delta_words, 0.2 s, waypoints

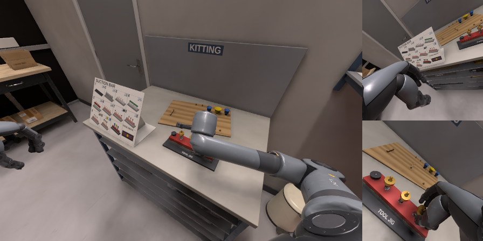R 101 457 417, 0 100 0, 41 0 91, 32, tips 17 23 123, 26 71 125, 6 71 125, -13 40 66. L -404 284 210, 0 100 0, 0 0 -100, 32, tips 17 -22 124, 26 -71 124, 6 -71 124, -13 -40 67. Base. Head -17 38. Camera 1413, 0 62 78, 100 0 0

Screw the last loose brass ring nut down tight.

R right 1 down 1 near 1 ccw 24 open 1t500500500i501500500m500501500r500500500 L right 0 cw 1 open 1t500500500i500500500m500499500r500500499 B500500500
